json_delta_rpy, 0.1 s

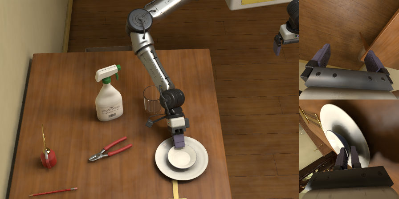R 620 -501 33, 72 0 -69, -69 0 -72, 13. L 447 -42 280, 0 0 -100, 0 -100 0, 94. Base. Camera 1662 -812 1593, -63 12 -77, 20 98 -1

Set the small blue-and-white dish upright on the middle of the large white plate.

{"right": {"grip": 0.30}}
